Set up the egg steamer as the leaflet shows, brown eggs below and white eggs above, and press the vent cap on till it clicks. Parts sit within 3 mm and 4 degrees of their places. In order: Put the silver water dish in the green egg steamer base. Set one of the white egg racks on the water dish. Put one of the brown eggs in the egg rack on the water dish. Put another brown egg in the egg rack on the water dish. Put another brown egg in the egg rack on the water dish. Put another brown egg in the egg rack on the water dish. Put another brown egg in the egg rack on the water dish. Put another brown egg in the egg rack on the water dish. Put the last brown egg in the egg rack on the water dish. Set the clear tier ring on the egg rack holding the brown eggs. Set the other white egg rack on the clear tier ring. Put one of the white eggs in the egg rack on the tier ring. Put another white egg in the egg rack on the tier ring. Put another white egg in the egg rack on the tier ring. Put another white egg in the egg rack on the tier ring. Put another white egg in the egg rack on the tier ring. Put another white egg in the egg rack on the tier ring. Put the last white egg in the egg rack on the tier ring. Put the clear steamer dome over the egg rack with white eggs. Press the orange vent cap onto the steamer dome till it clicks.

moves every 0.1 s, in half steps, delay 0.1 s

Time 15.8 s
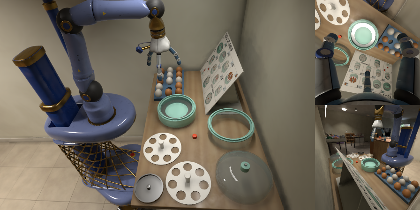C542 R492618445499600500515500599142t500418647i571541647m429541647e410556444

hold
R499502494t500506500i495497500m505497500
R498504486500502500500t500512500i490494500m510494500
R493510472500506500500i490494500m510494500
R489518459500510500500t500509499i491495499m509495499
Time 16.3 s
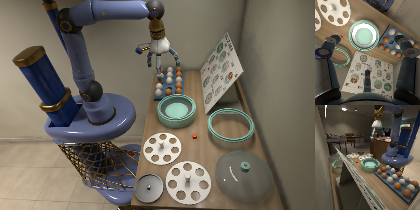C542 R491619443499600500516500599131t500427647i564537647m436537647e410556443

R486524440500514500500t500506500i491495500m509495500
R483530424500516500500t500505500i490495500m510495500
R481532414500518500500t500506500i490494500m510494500
R478532408498520501500t500507500i490494500m510494500
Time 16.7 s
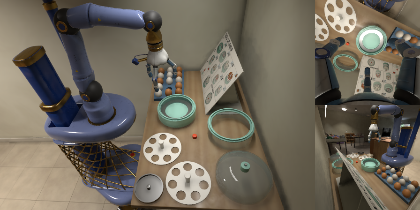C542 R487626426499600501529499596105t500436647i551530647m449530647e408555442

R476532405498522501500t500508500i490494500m510494500
R477534407498520501500t500508500i490494500m510494500
R477534407497520499500t500508500i490494500m510494500
R477534407497520499500t500508500i490494500m510494500
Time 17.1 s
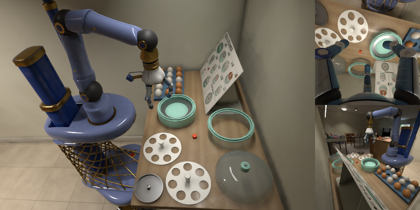C542 R482633405499600501544499590081t500446647i540523647m460523647e410556439

R476534409500520500500t500509500i489494500m511494500
R477536411500520500500t500509500i489494500m511494500
R478536408497520499500t500512500i489494500m511494500
R477534407497520499500t500512500i495497500m505497500
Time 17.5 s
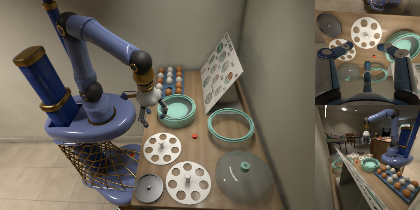C542 R477641385500600502557499582055t500457647i527516647m473516647e415557433

R479536406498522501500t500512500i495497500m505497500
R480538408498520501500t500512500
R481538409497520499500t500503499i494497498m506497498
R482536409497520499500t500509497i486492494m514492494
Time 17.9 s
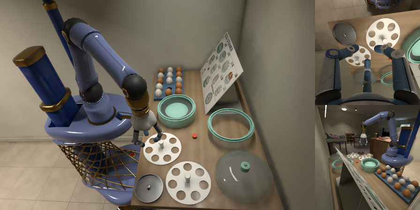C542 R473649367499600502568499574040t500470647i523513647m477513647e421560426

R482538413498520501500t500504500i500499500m501500500
R484542421498520501500t500506499i496497499m504497499
R486542438497516499500t500498502i507504503m493504503
R490544456497512499500t500499501
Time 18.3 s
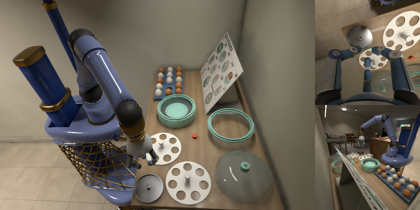C542 R468658348499600501578500563027t500475646i517510645m483510645e428566414

R493548472t500499501
R497552479
R498550487
R500548496
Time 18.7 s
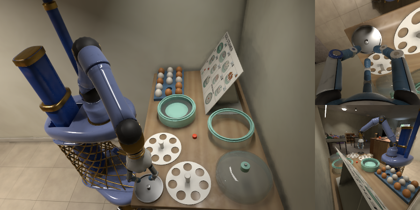C542 R467669342499600501580500560035t500474647i522512647m478513647e431570407

R502542499
R502530499
R499516498
hold
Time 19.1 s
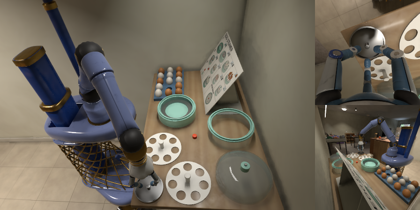C542 R467677342499600501580500560035t500474647i522513647m478513647e434573404

hold
hold
R502502499
R501508497
R501510497
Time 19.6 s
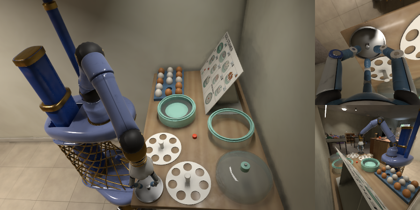C542 R467677341499600501580500560035t500474647i522513647m478513647e434573403

R501510497
R501510497
R500512500
R500512500
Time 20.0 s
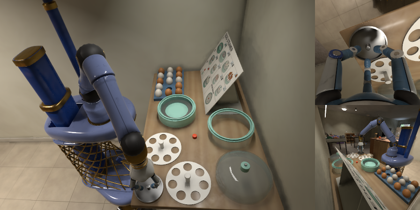C542 R467680341499600501580500560035t500474647i522513647m478513647e435575402

R500510500
R500510500
R498512501
R498512501
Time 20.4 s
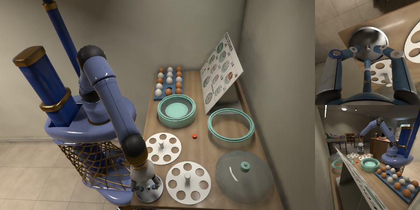C542 R467683341499600500580500560035t500474647i522513647m478513647e435576401

R500510500
R500510500
R500512500
R500510500
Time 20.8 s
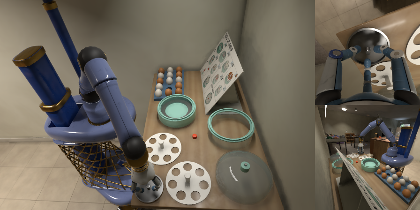C542 R467685341499600501580500560035t500474647i522513647m478513647e436577400

R500510500
R500510500
R500508500
R498506501
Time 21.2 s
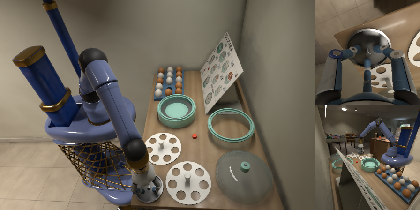C542 R467688341499600501580500560035t500474647i522513647m478513647e437578399

R498506501
R499504498
R501504497
R500500500
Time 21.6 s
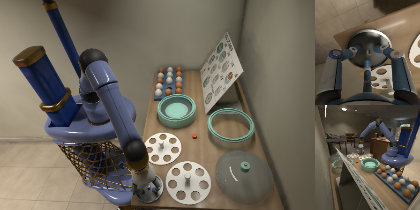C542 R467688341499600501580500560035t500474647i522513646m478513646e437578399

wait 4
Rm499500500
Rt500505500i496498500m504497500
R501498502
R504498503t500505500i496498500
Rt500505500i496497500m505498500
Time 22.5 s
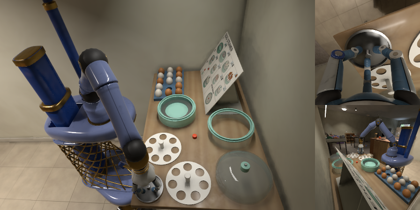C542 R467688341499600500580500560027t500479647i519511647m481510647e437578399

R500498500t500505500i496498500m504498500
Rt500505500i496498500m504498500
Rt500505500i496498500m504497500
Rt500505500i496497500m504497500
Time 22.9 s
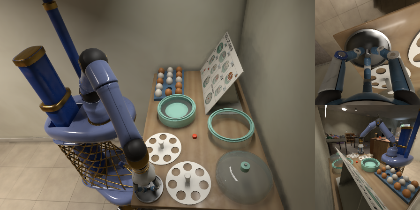C542 R467688341499600500580500560018t500484647i515509647m485509647e437578400

Rt500505500i496497500m505497500
Rt500500499i495497500m501500500
Rt500504498i495497497m506497497
Rt500510495i488493493m513492492
Rt500513494i486492491m516491490
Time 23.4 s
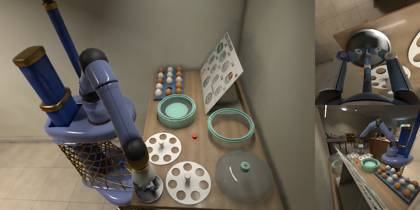C542 R467688341499600500580500560012t500486647i512507647m487507647e437577400

R500496500
R501488502
R501474502
R500458500
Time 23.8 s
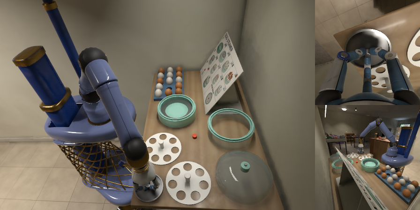C542 R467685342499600500580500560010t500488646i512507647m488507646e436576401

R500448500
R498446501t500513493i484491490m516490490
R499446503t500514492i482490488m518489488
R502448504t500516492i480489487m520488487
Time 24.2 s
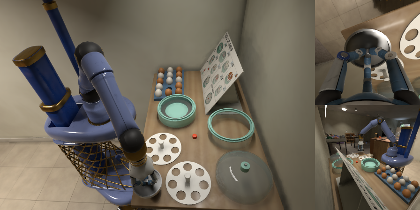C542 R467675342500600500580500560010t500488646i512507646m488507646e434573404

R504450509t500515492i481489487
R507454519502498499500
R511462537502494499500
R518474556501486502500
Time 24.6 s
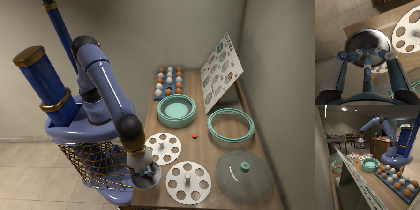C542 R469664345500600501580499561010t500488646i511507646m488507646e431569408

R524484573501480502500
R528492586500480500500
R531496592500480500500
R533498591502480499500
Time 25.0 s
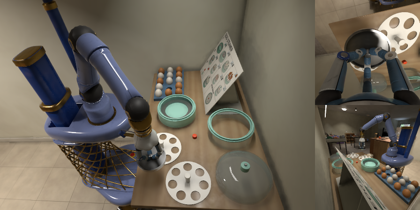C542 R475662364500600500569500573010t500488646i511507646m488507646e427563420

R532498589503480501500
R531498587501480502500
R533500591500480500500
R531498592502480499500
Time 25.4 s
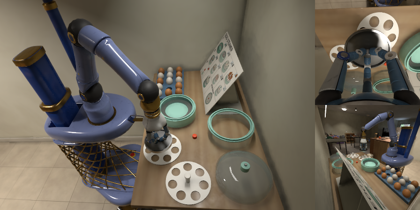C542 R481662382499600500558501581010t500488646i511507646m488507646e425561425

R531498592502480499500
R532500593502478499500
R531500592503478501500
R532498589501480502500
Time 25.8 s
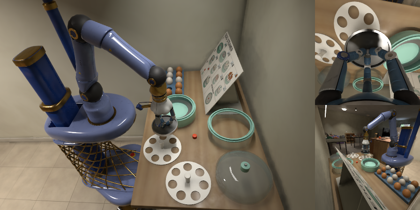C542 R489662405499600500543500590010t500488646i511507646m488507646e424559433

R531500587500480500500
R531500587502480499500
R532498589502480499500
R532498589502480499500
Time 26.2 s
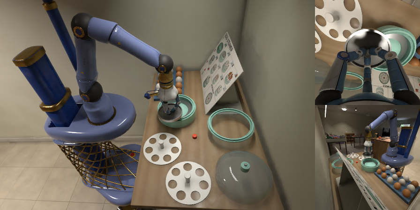C542 R496662424499600500528500596010t500488646i511507646m488506646e427560437

R528502582502482499500
R523506566502484499500
R517512549502488499500
R511520532502492499500
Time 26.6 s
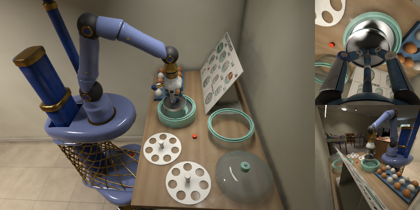C542 R501663438499600500517500599010t500488646i511507646m488506646e430561439

R506528517
R501532506
R501534502500500500500
R501532502
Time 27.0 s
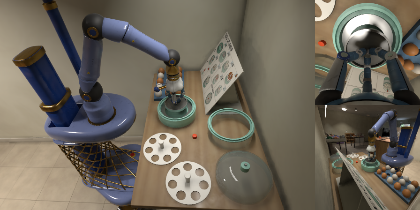C542 R503670442499600501515500599010t500488646i511507646m488506646e435563439

R500530500
R499524498
R497514499
hold
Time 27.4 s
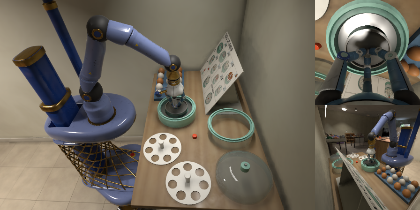C542 R503676442499600500515500599010t500488646i511507646m488506646e438564439

R500500500
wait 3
R500500500
R499504498
R499508498
